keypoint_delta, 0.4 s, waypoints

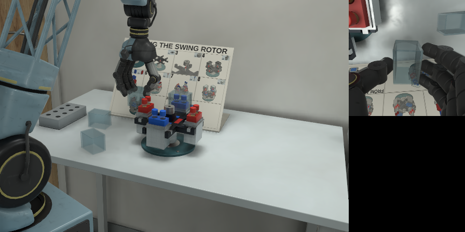R -109 379 1234, -2 100 2, -90 -3 44, 41, tips 0 -33 175, 30 32 178, 0 32 178, -30 31 178. Base. Camera 514, 1 36 93, 100 -3 0

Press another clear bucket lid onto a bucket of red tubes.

R503420489486500505513501492t500508498i500495499m500495499r500494499 B500500500
